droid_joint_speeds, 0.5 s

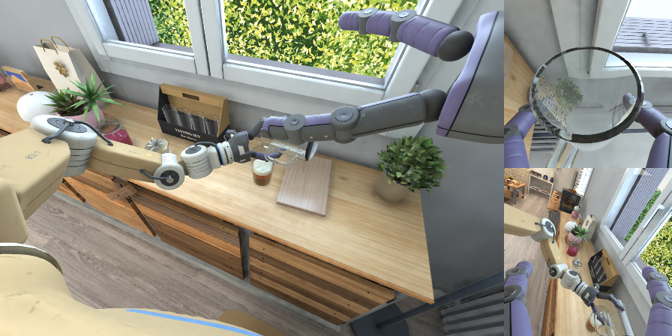R joints 94 25 -44 134 -60 -14 -161, 299 56 512, 27 94 -20, 92 -19 34, 126, tips 0 -74 146, 0 74 147. L joints 67 47 -110 93 40 3 -104, 546 143 228, 70 -71 6, 1 10 100, 86, tips 0 51 146, 0 -51 146. Torso joints 551. Camera 93 33 591, 63 28 -73, 40 -92 0

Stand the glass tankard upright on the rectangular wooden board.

[0.00, 0.00, 0.00, 0.00, 0.00, 0.00, 0.00, 0.00, 0.000, 0.000, 0.000, 0.000, 0.000, 0.000, 0.43, -0.04, -0.24, 0.31, -0.43, -0.48, -0.39, 0.44, 0.000, 0.000, 0.000, 0.000, 0.000, 0.000, 0.000]
